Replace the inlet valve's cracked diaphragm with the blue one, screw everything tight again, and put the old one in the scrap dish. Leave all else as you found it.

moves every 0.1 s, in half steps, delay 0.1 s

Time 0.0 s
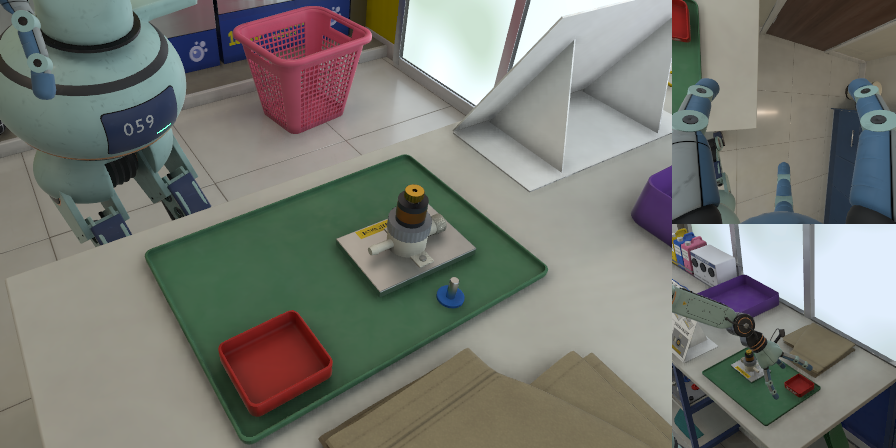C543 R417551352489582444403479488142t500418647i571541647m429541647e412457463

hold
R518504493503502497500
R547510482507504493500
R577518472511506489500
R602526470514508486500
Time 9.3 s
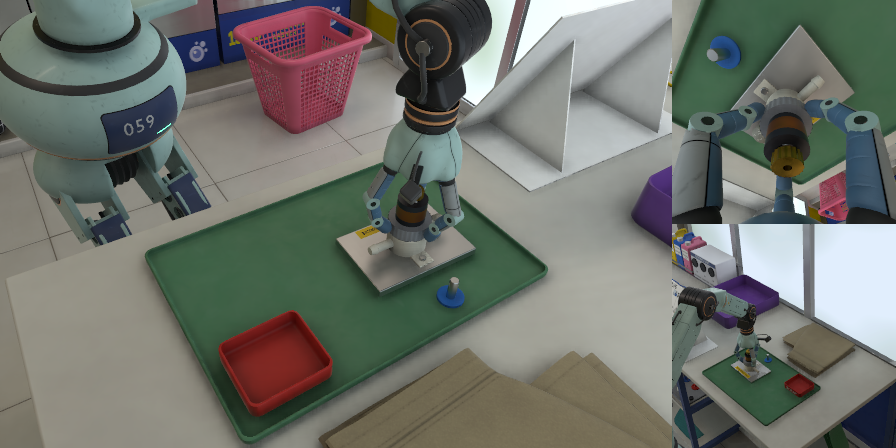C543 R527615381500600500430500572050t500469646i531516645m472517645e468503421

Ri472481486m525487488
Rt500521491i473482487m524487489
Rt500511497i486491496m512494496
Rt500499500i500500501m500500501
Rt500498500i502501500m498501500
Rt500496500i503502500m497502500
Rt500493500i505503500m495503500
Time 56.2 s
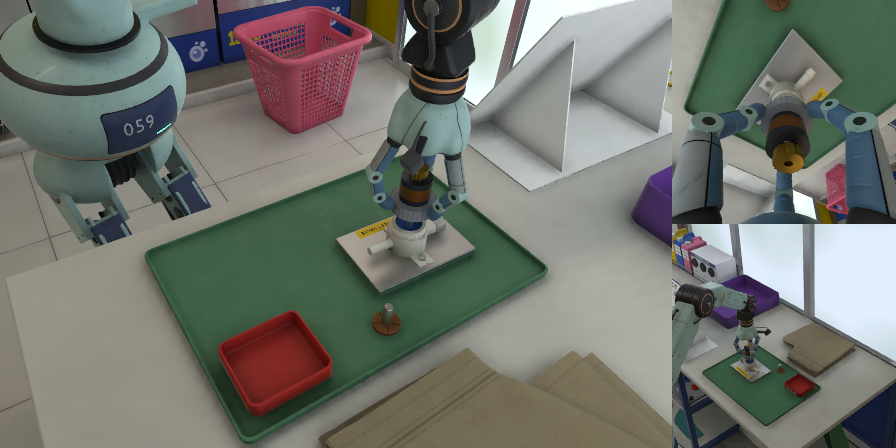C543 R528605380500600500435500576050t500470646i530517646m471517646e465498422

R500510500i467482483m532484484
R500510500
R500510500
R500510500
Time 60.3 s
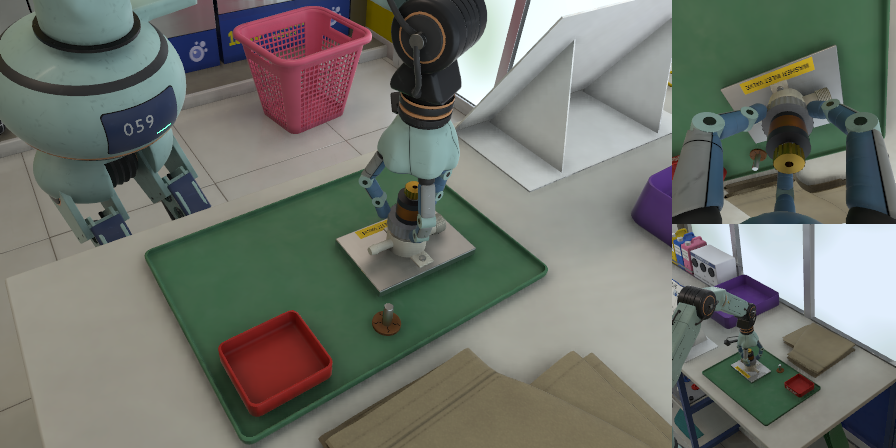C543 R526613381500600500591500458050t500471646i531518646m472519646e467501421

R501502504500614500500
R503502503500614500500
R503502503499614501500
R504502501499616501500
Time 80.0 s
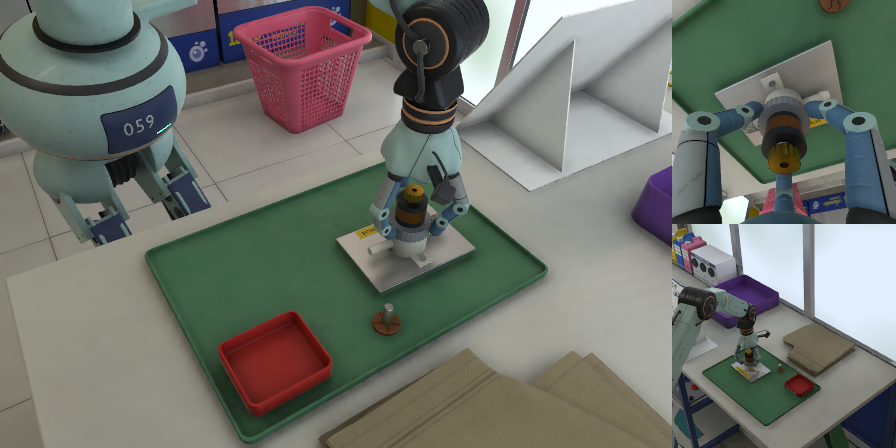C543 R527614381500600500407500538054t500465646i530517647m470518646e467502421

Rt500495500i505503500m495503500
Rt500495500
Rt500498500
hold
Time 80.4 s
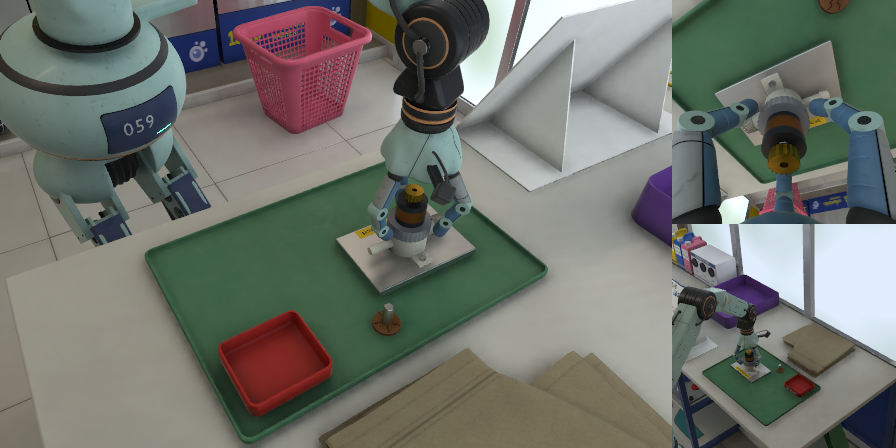C543 R527614381500600500407500538064t500459646i535520646m466520646e467502421

R500500500500484500500m499500500
R500498500500454500500
R500498500500428500500
R500500500500414500500
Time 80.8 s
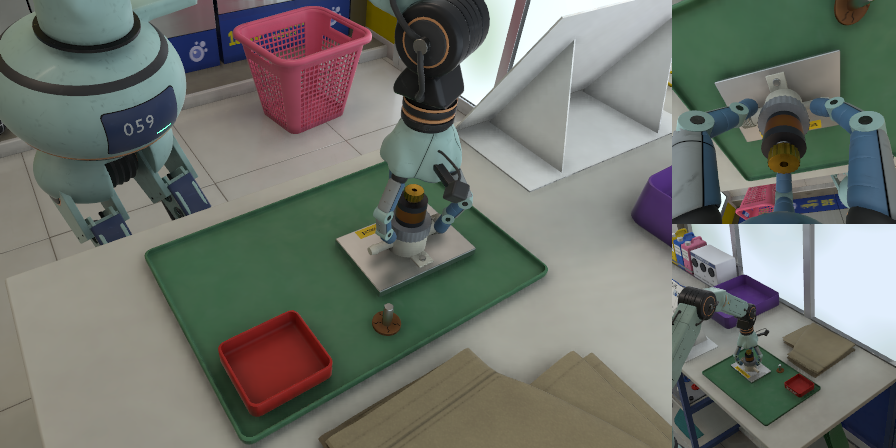C543 R527614381500600500401500514065t500460646i535520646m465520646e467502421

R500500500500408500500
R500500500500406500500
R500500500500404500500
R500500500501406501500
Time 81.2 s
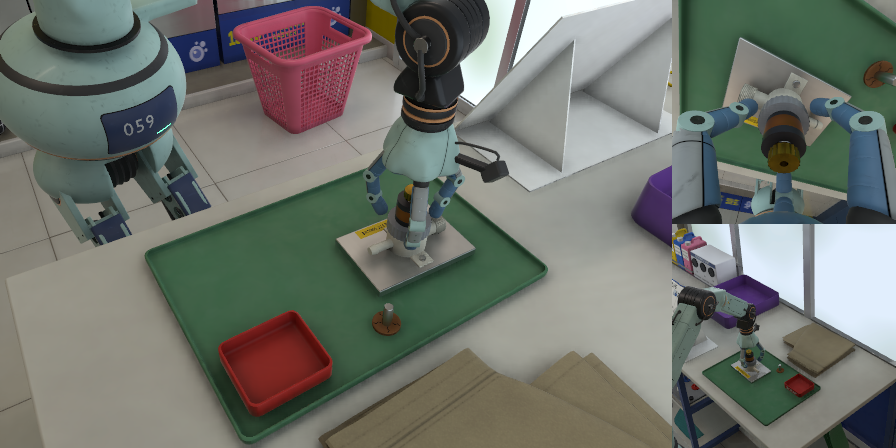C543 R527614381500600499415500447065t500460646i535520646m465520646e467502421

R500500500503406500500
R500500500501408499500
R499500501500410500500
R500500500500418500500
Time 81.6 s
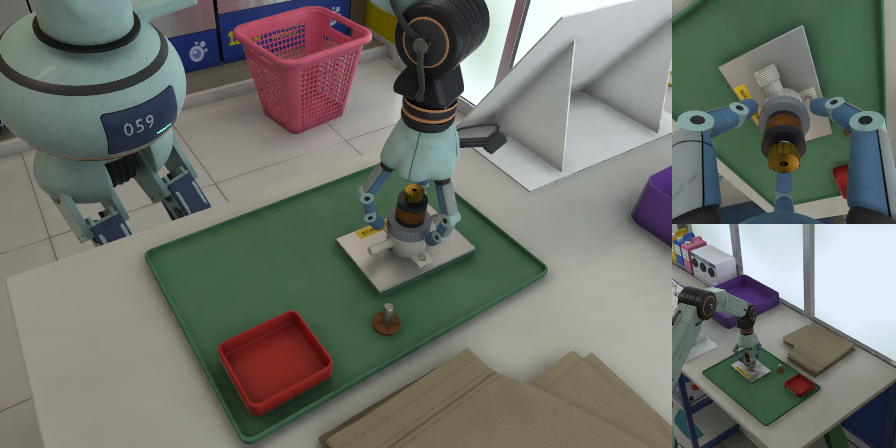C543 R527614381500600500471500404065t500460646i535520646m465520646e467502421

R500500500500440500500
R500500500500474500500
hold
R500500500
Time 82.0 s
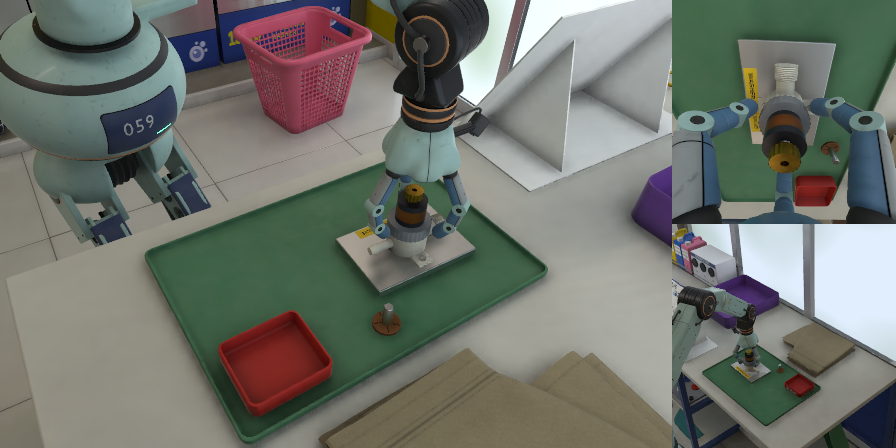C543 R527614381500600499505499400065t500460646i535520646m465520646e467502421

R500500500500500500500
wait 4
R500502500
hold
hold
hold
Rt500504500i496498500m504498500
hold
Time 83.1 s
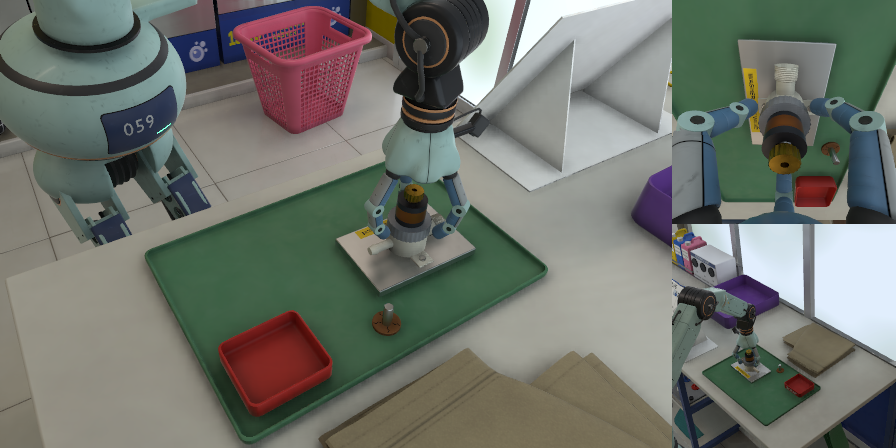C543 R527614381500600499506499400065t500460646i535520646m465520646e467502421

Rt500504500i496498500m504498500
Rt500504500i496498500m504498500
Ri499499500m504498500
Rt500504501i501500500m504498500
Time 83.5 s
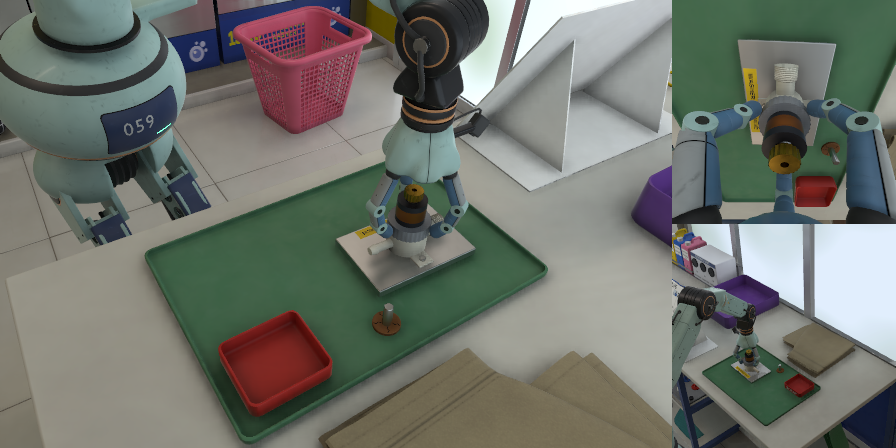C543 R527614381500600499506499400056t500464646i532518647m469518646e467502421

R500500500500516500500t500504499i493496498m505497498
R501500499500546500500t500513496i481489493m516490494
R501502499500570500500t500521492i470484487m526484488
R501504499500584500500t500523491i470483486m528483486
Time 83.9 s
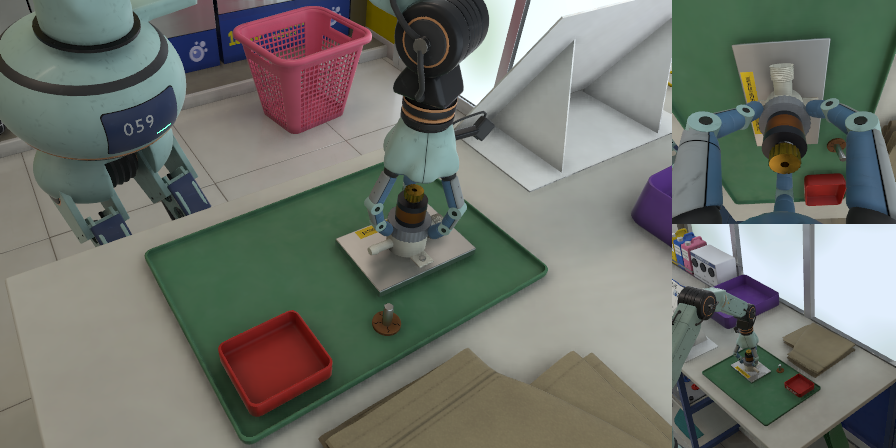C543 R527614381500600500489500401052t500466646i531517646m471518646e467502421

R501504499500584500500
R501506499500578500500
R501506499500568500500m528483486
R500506497499556501500
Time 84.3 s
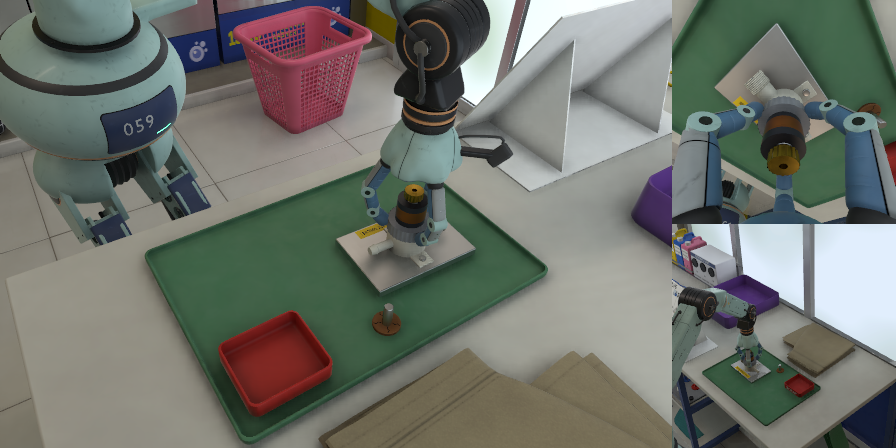C543 R527615381500600500433500425051t500467646i529517646m471517646e468503421

R500506497499546501500
R500506497500536500500
R500506497500530500500
R500506497499526501500
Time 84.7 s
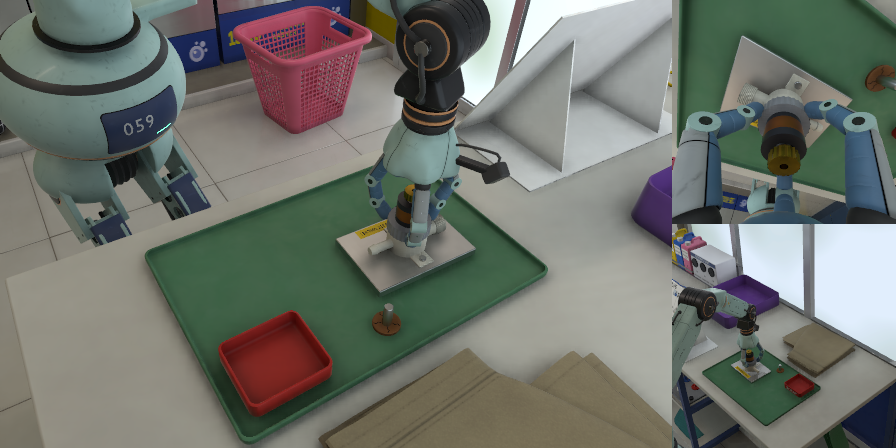C543 R527615381500600500411500454051t500467646i529516646m472518646e468503421

R500506497499520501500
R500506497500516500500i471485486m526481486
R501506496500512500500
R501506496500508500500
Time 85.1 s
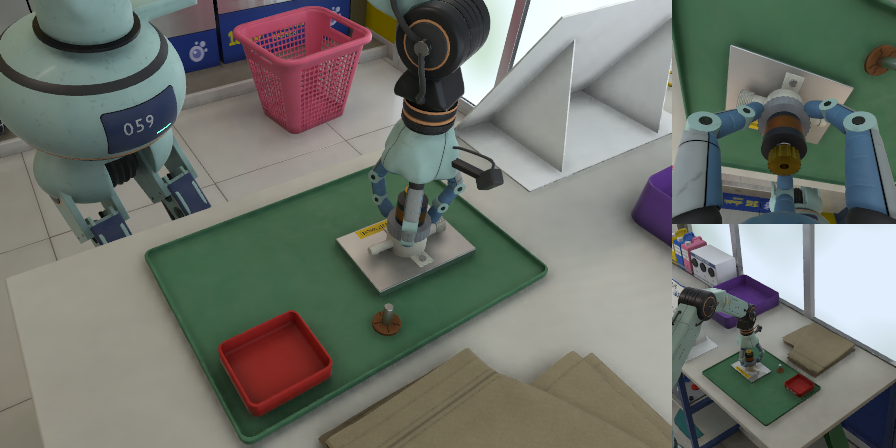C543 R527615381500600500405500469051t500467646i530516646m472518646e468503421

R500506497500506500500
R500506497500506500500
Rm525480486
R500506497499504501500
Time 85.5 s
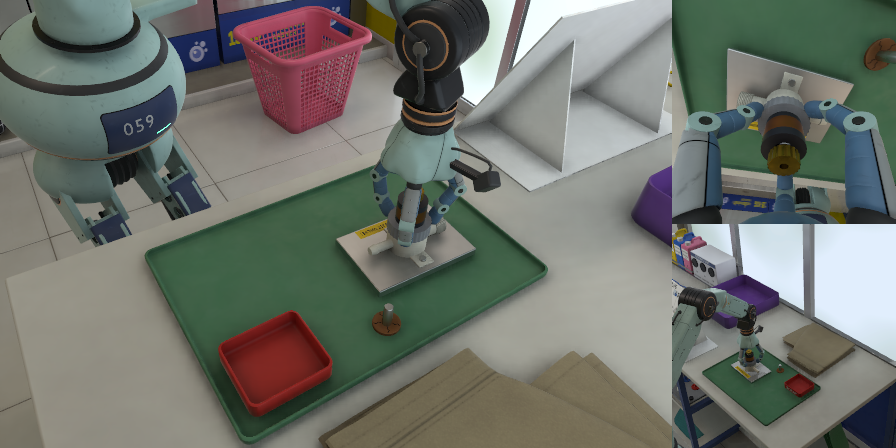C543 R527615381500600500404500473051t500467646i530516646m472518646e468502421

R501506496499506501500
R501506496500506500500
R500504497500506500500
R500504497500506500500
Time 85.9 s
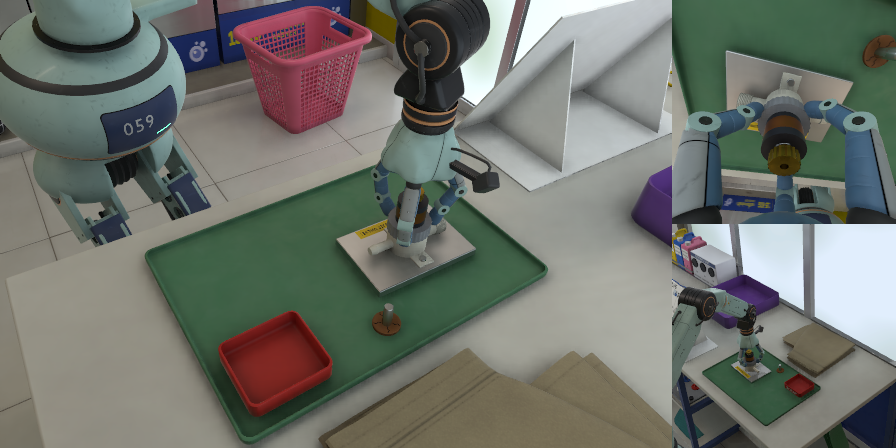C543 R527615381500600500403500476051t500467646i529516646m472518646e468503421

R501506496500506500500t500523491i470486487m525479487
hold
R500504497499506501500
R500506497499512501500
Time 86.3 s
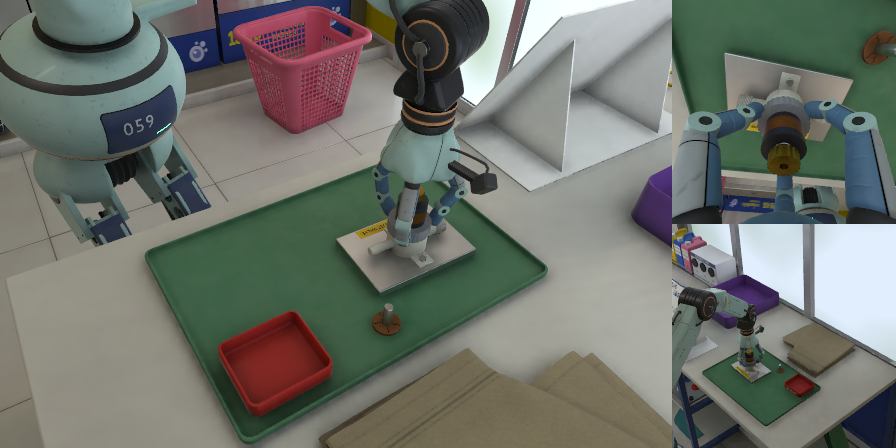C543 R527615381500600500402500479051t500467646i529516646m472518646e468503421

R500506497500514500500
R499504496500514500500
R499506496500514500500m524478486
R501500499500500500500
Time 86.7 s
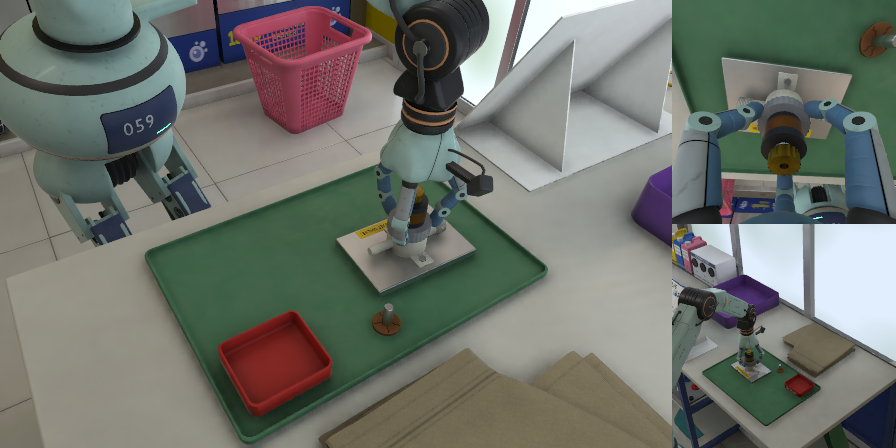C543 R527615381500600500401500487051t500467646i530516646m472518646e468502421

R500500500i469488486
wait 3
Rt500522491i471487487m524480487
Rt500511497i485494496m512490496
Rt500499500i500500501m500500501
Rt500498500i502501500m498501500
Rt500496500i503502500m496502500
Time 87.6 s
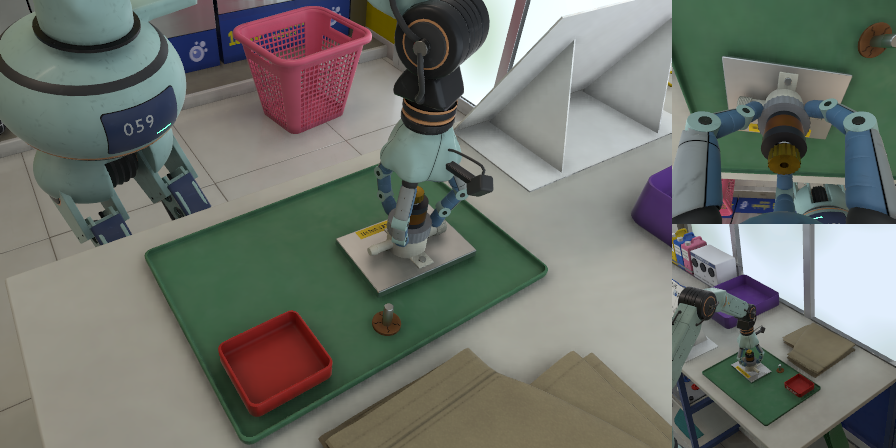C543 R527615380500600500401500487053t500466646i531516647m472518646e467502421

Rt500494500i505504499m493503499
Rt500494500m493502500
Rm496501500
Rt500499500i501501500
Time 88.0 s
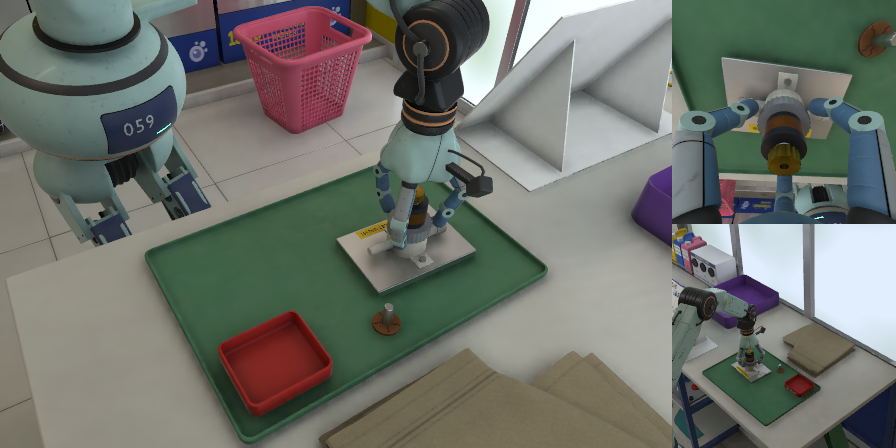C543 R527615380500600500401500487065t500459646i535520646m465521646e468502421

R500484500
R500458500
R499430499499486496500
R497406497497464489500
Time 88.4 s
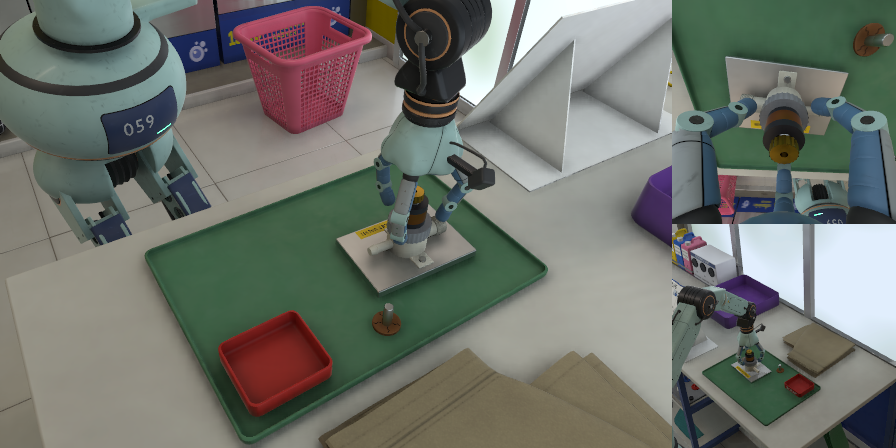C543 R527608380501600500401501486067t500458646i536521646m464521646e465497422

R486412472493442479500
R466438435486426472500
R460466419482428473500
R465490430483444480500
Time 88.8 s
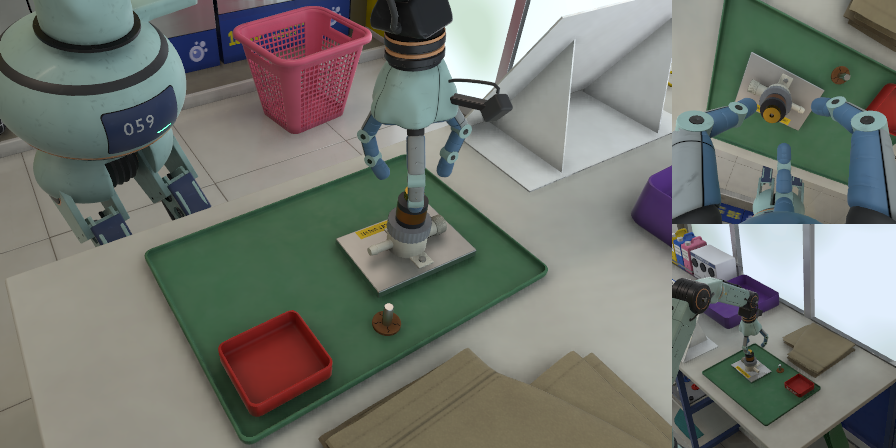C543 R524593373516599496415512449067t500458646i536521646m464521646e455487423

R473504445483456486500
R476506448480458486500
R478516455477458486500
R480528463476456487500
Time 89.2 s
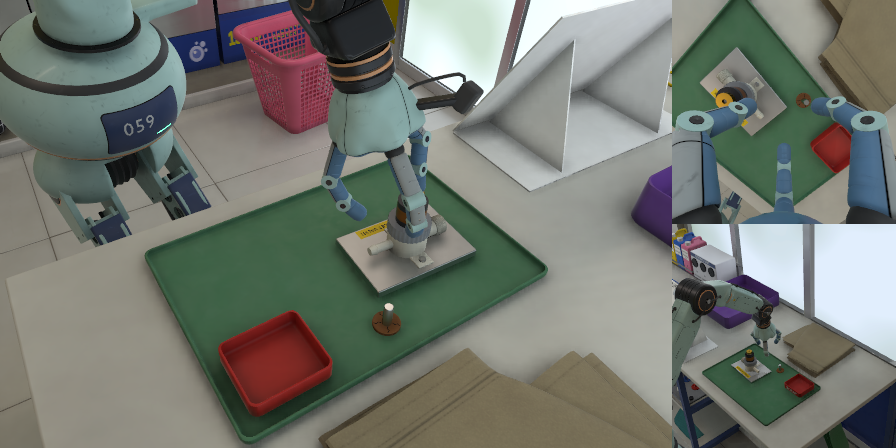C543 R517592359531595492442512419067t500458646i536521646m464521646e449485419

R485538470475456489500
R486540472475456489500
R487536479470456490500
R493532490468454490500
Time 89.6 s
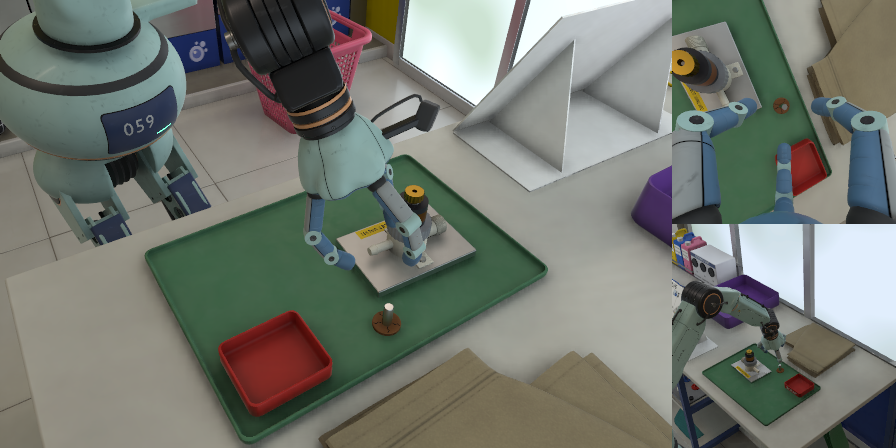C543 R514599352543589487472499404067t500458646i536521646m464521646e447488414

R497526497468454490500
R499524499466456491500
R499518499475468494500
R499510499489484497500
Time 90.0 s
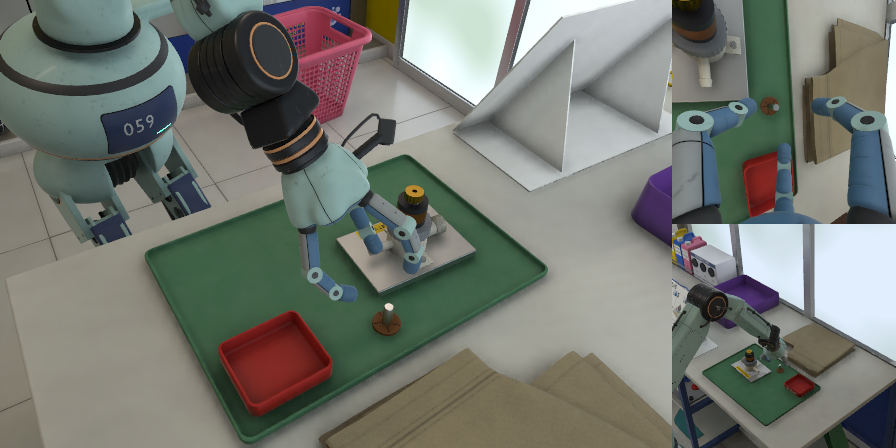C543 R513605350554582482504475403067t500458646i536521646m464521646e446490411

hold
hold
hold
hold
R507504499t500506500i494497500m506497500
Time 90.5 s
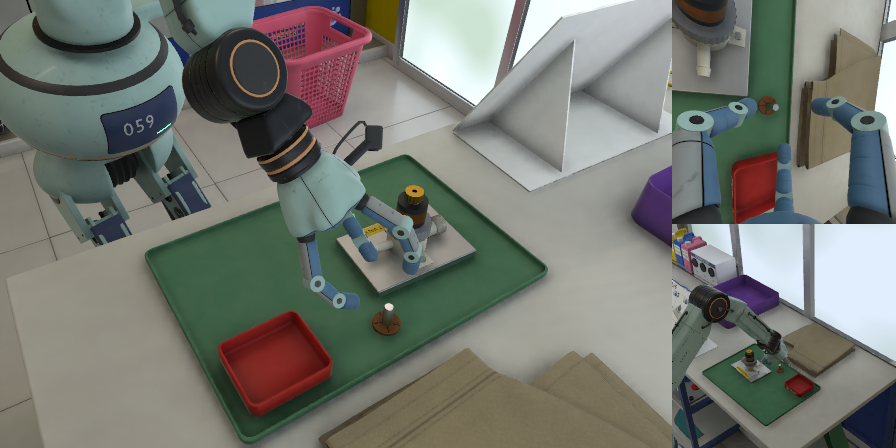C543 R513607350557580481511470405067t500458646i536521646m464521646e446491410

R511512497t500511500i490494500m510494500
R514520494t500511500i490494500m510494500
R517524494500498500500t500511500i490494500m509494500
R516526496t500502500i497498500m503498500
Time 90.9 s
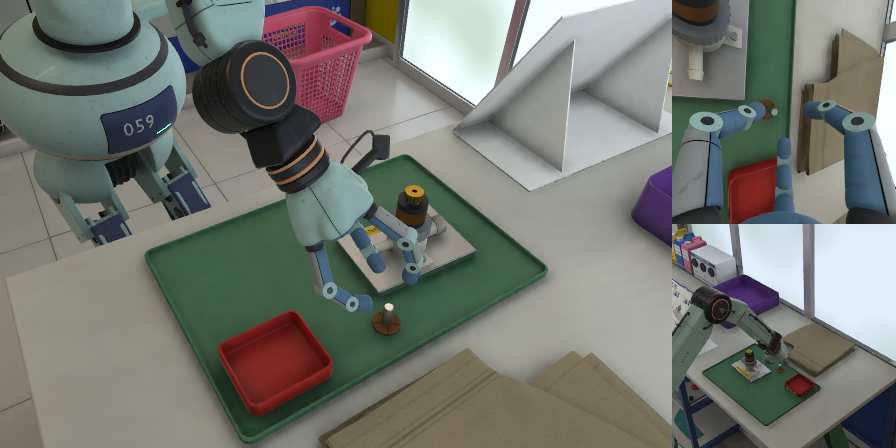C543 R516610349557580482511471405046t500469646i527515646m473516646e447493409

R513528496t500509497i488493495m512493495
R507532496t500502499i497499499m502499499
R503532497t500510497i488493496m511494496
R500528500t500500502i502501503m498501503
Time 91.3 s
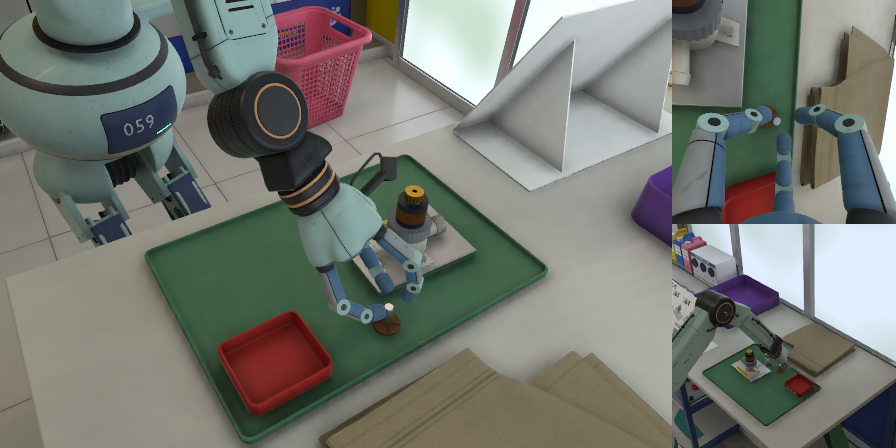C543 R518616348557580482512471405029t500476645i519511644m481511644e450498406

R499526501t500503500i495497499m505497499
R500520500t500496502i504502502m496502502
R500514500i504502502m496502502
R500508500i505503502
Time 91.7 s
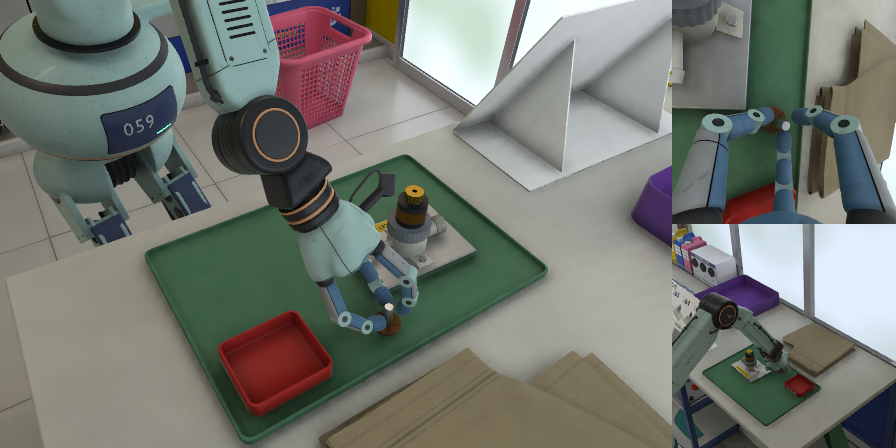C543 R518621348557580482512471405025t500478646i517510645m483510645e452502404

hold
hold
Rt500504500i496498500m504498500
hold
Rt500504500i496498500m505497500
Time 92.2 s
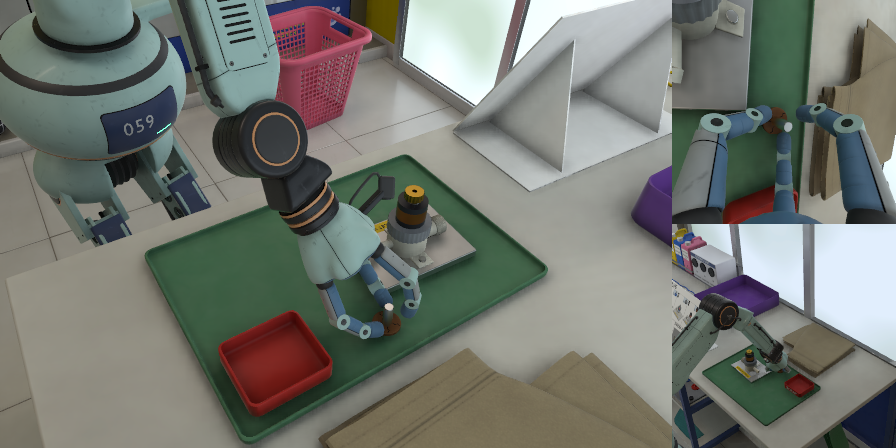C543 R518622348557580482512471405031t500477646i520512647m480511647e452503404

Rt500504500i496498500m505497500
Rt500504500i496498500m505497500
Rt500504500i496497500m505497500
Rt500504501i496497500m505497500
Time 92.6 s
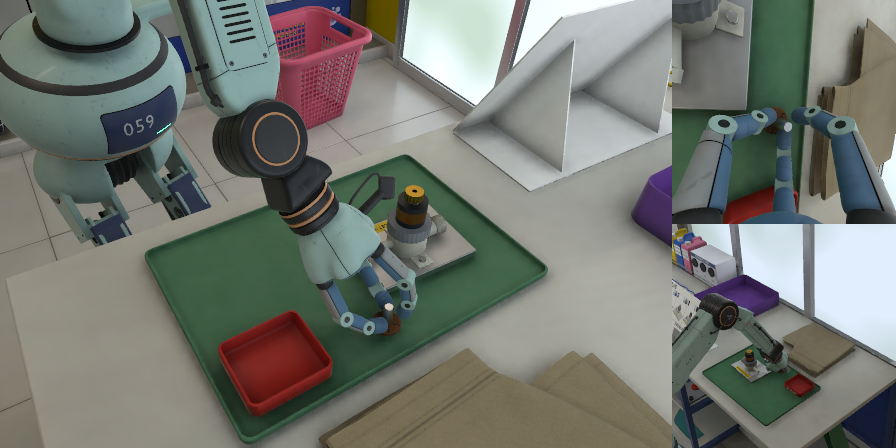C543 R518622348557580482512471405018t500482646i515509647m486508647e452503404

Rt500504501i496497500m505497500
Ri495497500m501499499
Rt500503498i496498498m505497497
Rt500507496i491495494m510494494
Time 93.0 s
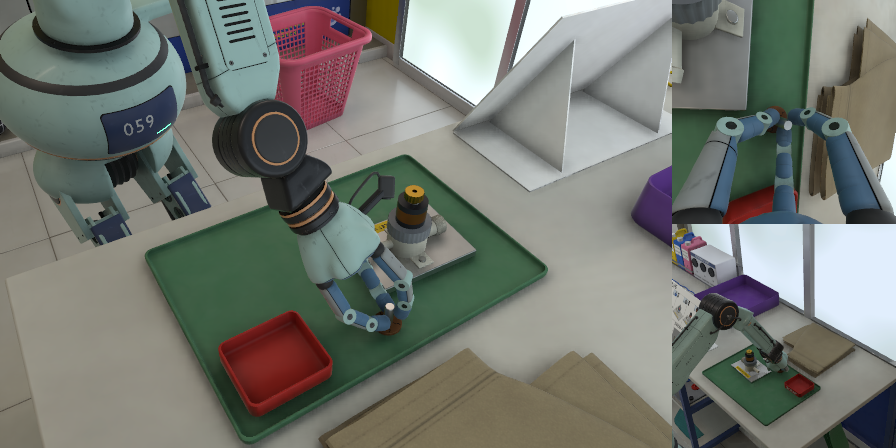C543 R518622348557580482512471405012t500486648i512507648m489506648e452503404

Rt500511494i487492491m515491491
Ri487493492
Ri488494493
hold
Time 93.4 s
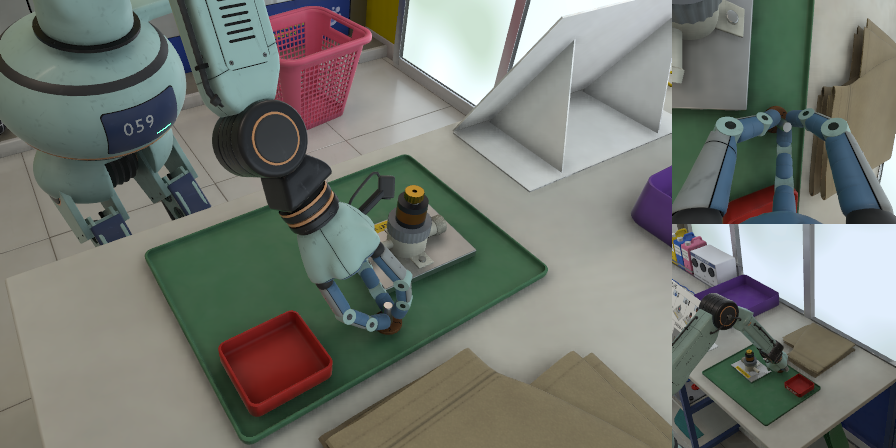C543 R518622348557580482512471405008t500487646i510505646m490506647e452503404

hold
R500482500
R499462499
R482446490500502500500
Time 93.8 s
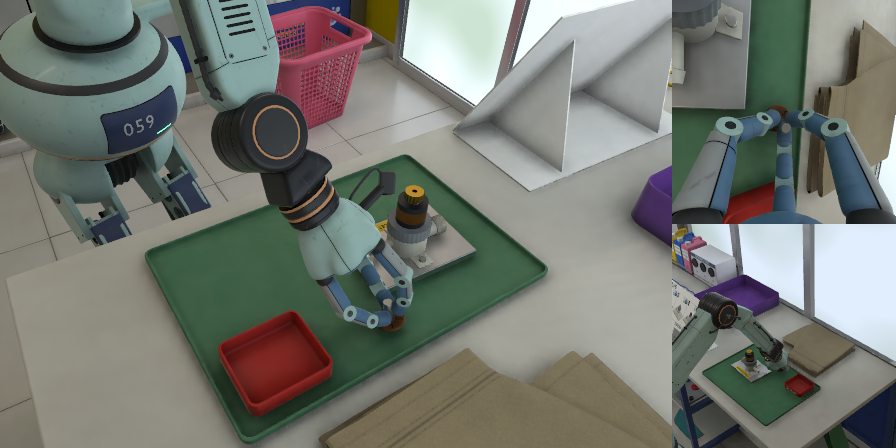C543 R518619348557580482512470405008t500487646i509505645m490506647e451502404

R462440479500508500500
R438458463500514500500
R418480451500516500500i490495494m513490491
R414496450500516500500
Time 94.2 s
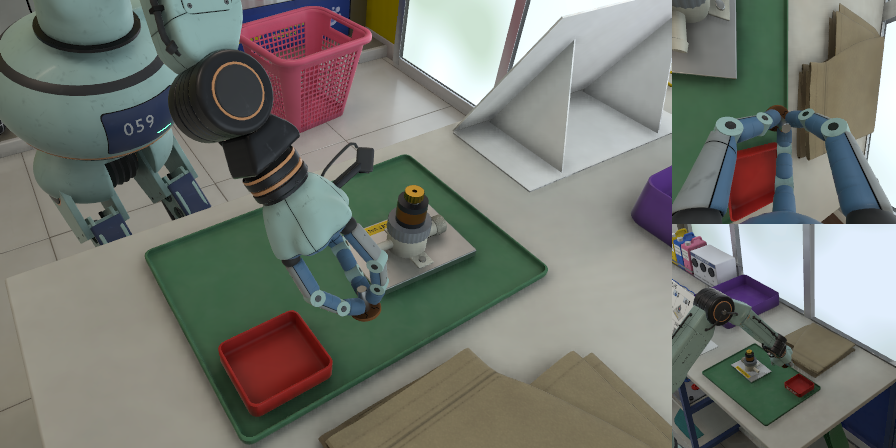C543 R507609342555580478505470405008t500487646i509505645m490506647e445494406

R420502453500516500500
R439506464500514500500
R456508476500510500500
R477506489
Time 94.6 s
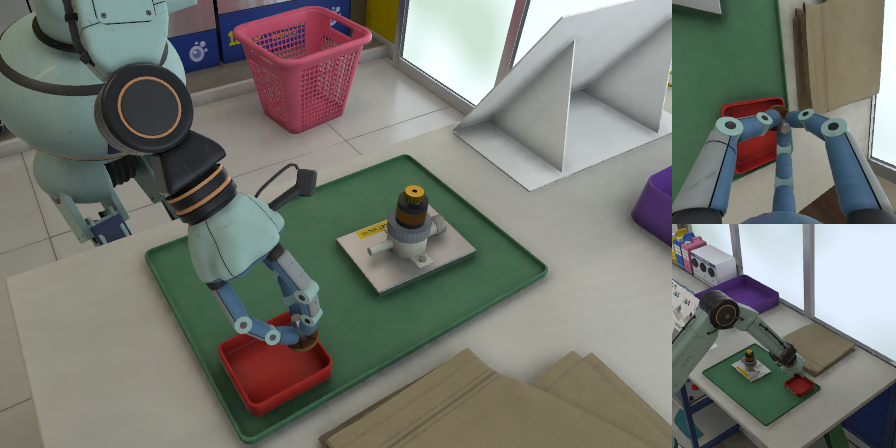C543 R491609333553580472494471405008t500487646i509505645m490506646e438493403

hold
hold
hold
hold
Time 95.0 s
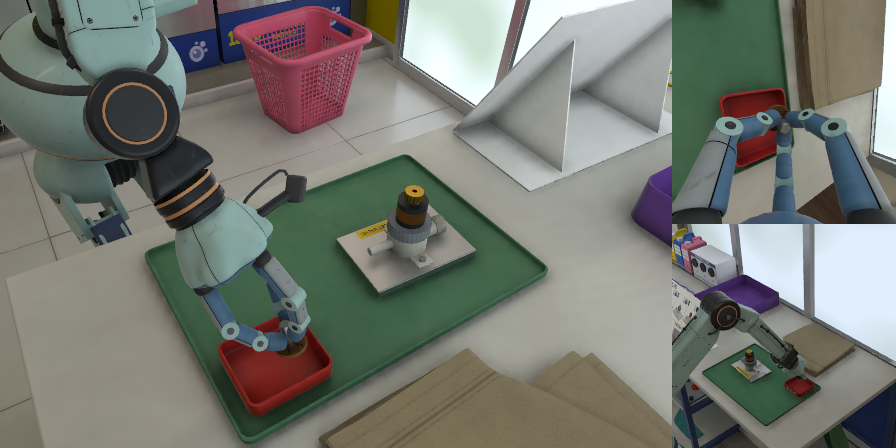C543 R490610332553580471493470405008t500487646i509505645m490506646e437493402

R503514500t500511494i491495495m513489491
R506530500
R503540500
R501540499
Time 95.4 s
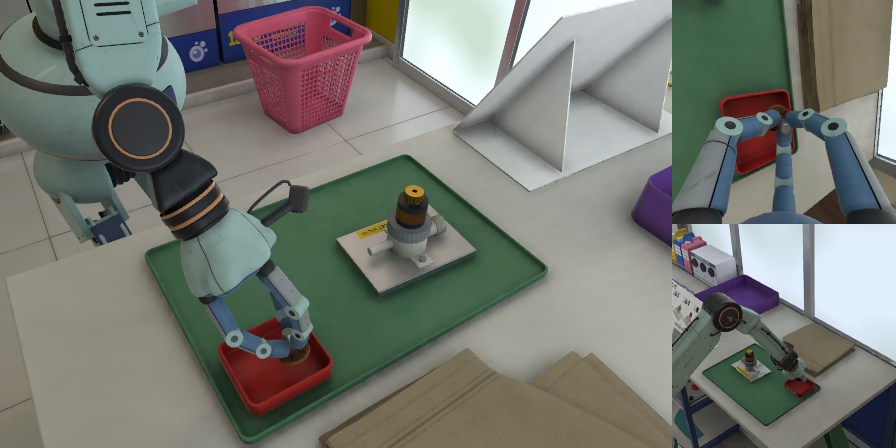C543 R490614332553580472493471405008t500487646i509505645m490506646e438495401

R500532500
R500522500
R499512501
hold
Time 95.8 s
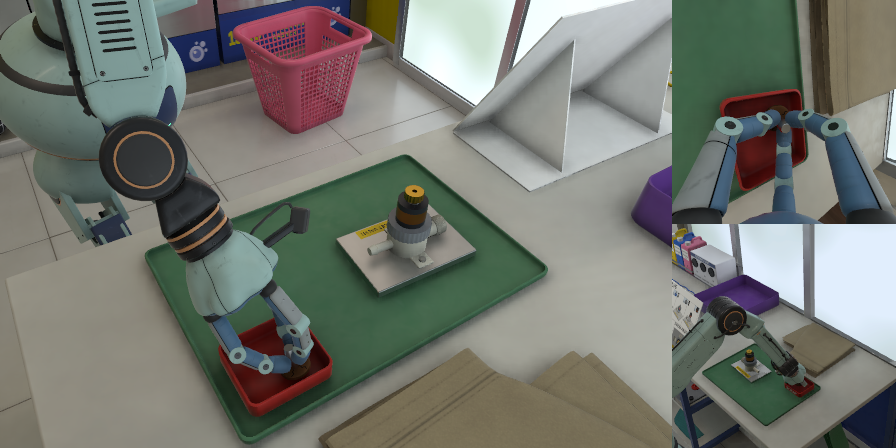C543 R490621332553580471493470405008t500487646i510505645m490506646e439500398

hold
hold
Rt500505497i495498498m506494496
Rt500500501i499500500m501500500
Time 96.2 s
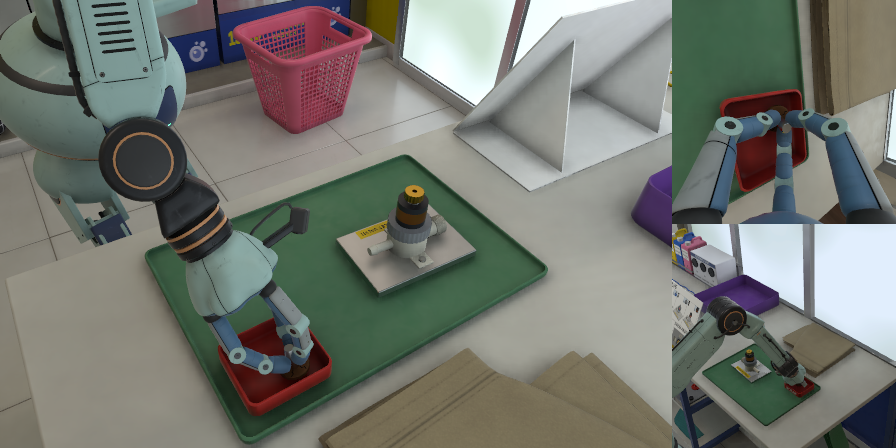C543 R490621332553580471493470405008t500487646i510505645m490506646e439500398

Rt500498500i502501500m498501500
Rt500496500i503502500m496502500
Rt500494499i505503499m493503499
R501500499t500495500i505503500m494503500
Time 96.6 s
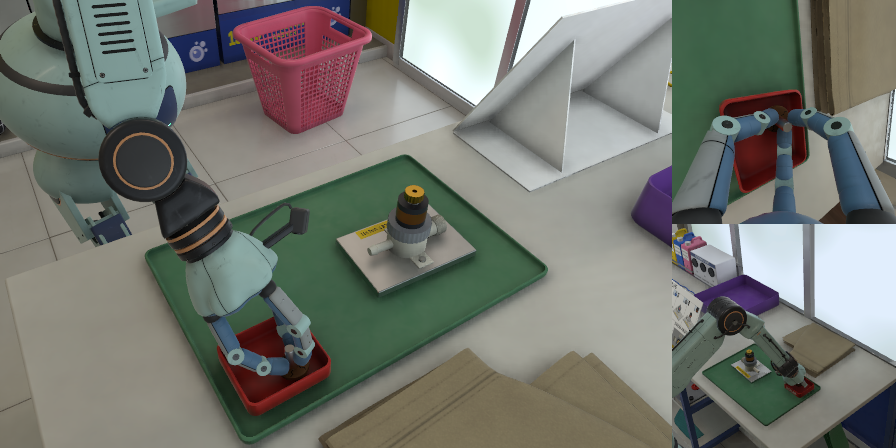C543 R490621332553580471493470405015t500483646i513507646m487508647e439500398

Rt500498500
hold
R500490500
R500476500
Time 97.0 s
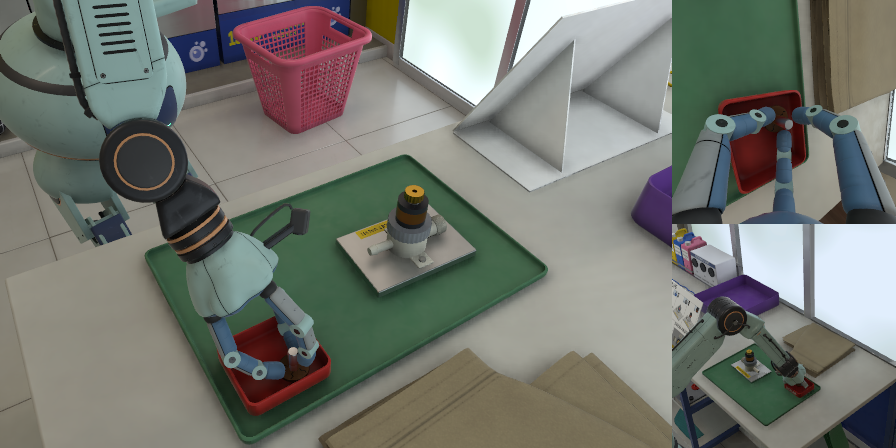C543 R490621332553580471493470405024t500480646i517509646m483510646e439500397

R500458500
R500446500
R500454500
R500478500
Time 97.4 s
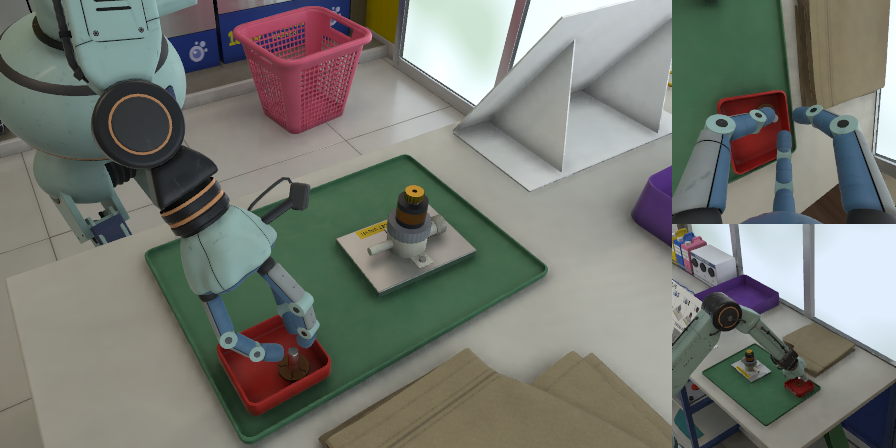C543 R490611332553580471493470405024t500480646i517510646m482510646e438494401

R500496500501500501500
hold
hold
hold
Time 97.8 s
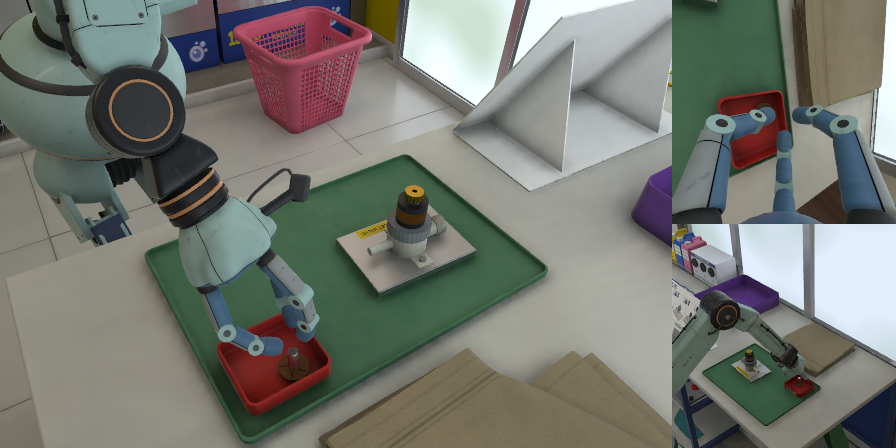C543 R490610332552580472493471405024t500480646i517510646m482510646e437493402

R496470501499500499500t500487500i511507500m489506500
R489440506497500497500t500475500i522513500m479512500
R476428515496502493500t500470500i527516500m474515500
R463430522494504489500
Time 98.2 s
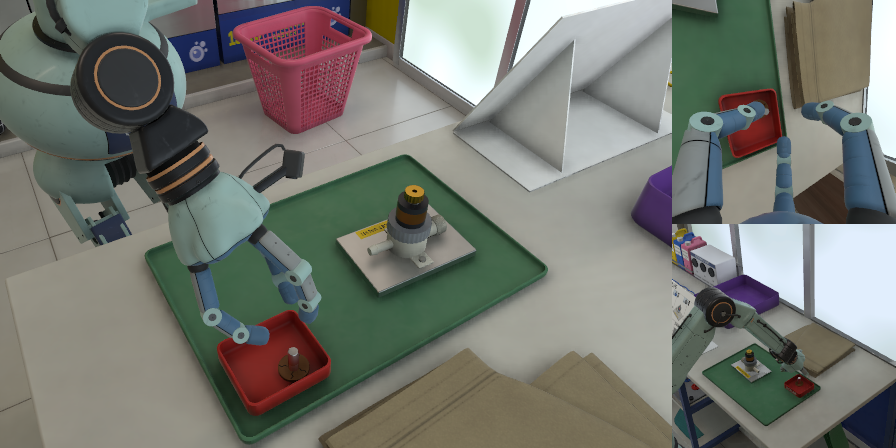C543 R488601333554579470492469405057t500462647i531518646m469518647e435488405

R450434527494506489500t500490500
R443442531494506489500i504502500
R442450532493506487500
R446458531493506487500
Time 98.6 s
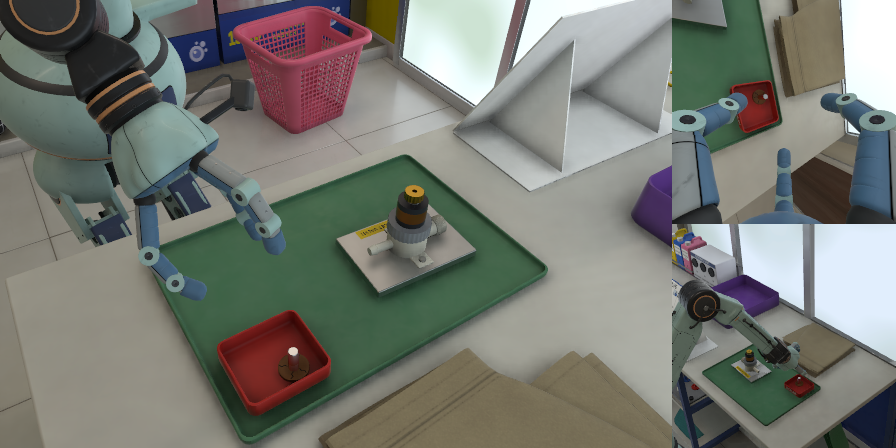C543 R477587339559572464485466407089t500447647i546526646m455526647e427477415

R456468524493504487500
R469476517493504490500
R483486508
R496496504499500499500
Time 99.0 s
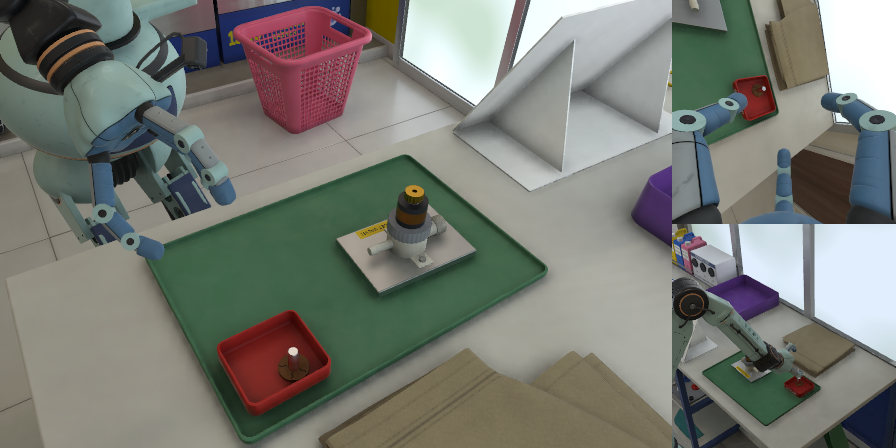C543 R469580343563565458479462410090t500447647i546526646m455526647e421470423

hold
hold
hold
hold
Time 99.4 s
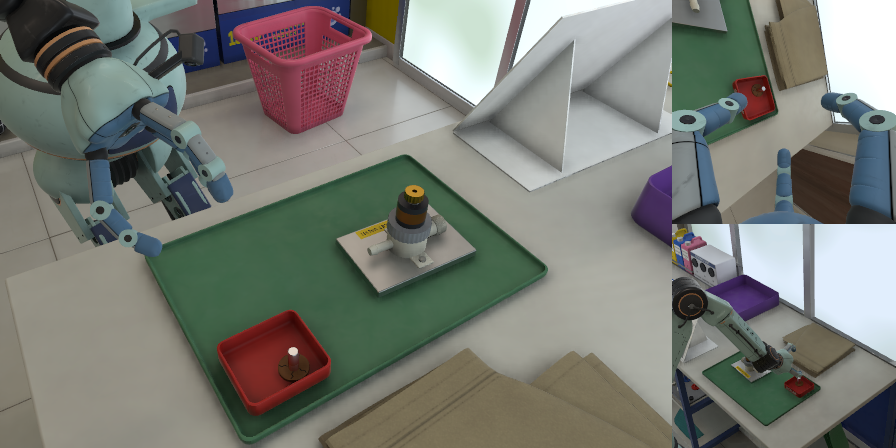C543 R468579344564564458479462410090t500447647i546526646m455526647e421470423

hold
hold
hold
hold
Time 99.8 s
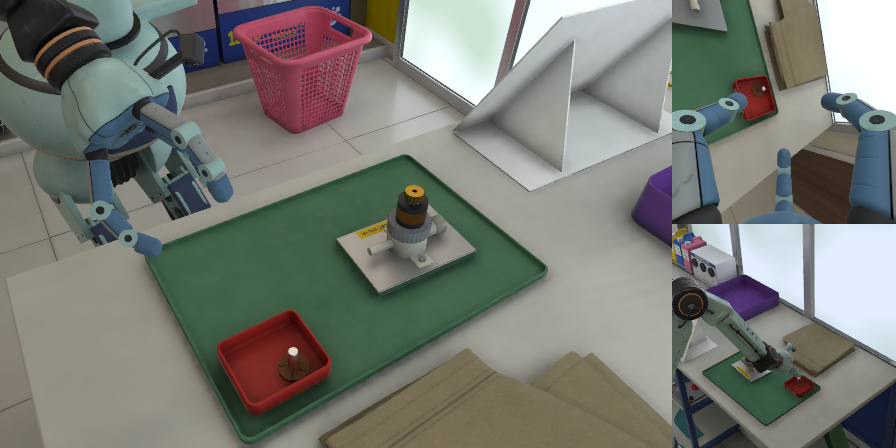C543 R468580344564565458479462410090t500447647i546526646m455526647e421470423

hold
hold
hold
hold
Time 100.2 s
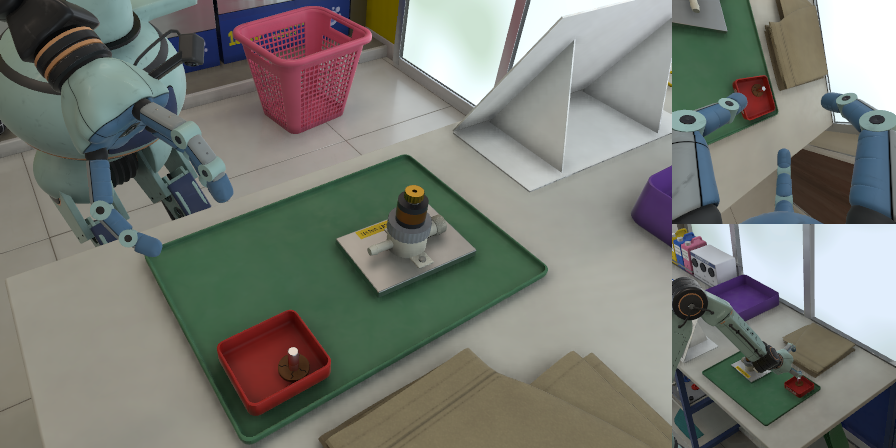C543 R468580344564565458479462410090t500447647i546526646m455526647e421470423

done
